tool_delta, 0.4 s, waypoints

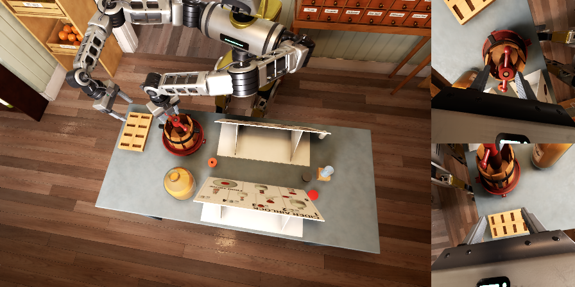R -416 839 504, 43 90 -7, -16 0 -99, 76. L -239 854 476, 0 100 0, 78 0 63, 54. Base. Camera 1922, -6 92 38, 100 7 0

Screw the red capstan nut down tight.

R500500500500500500500 L488511513500500481500 B500500500
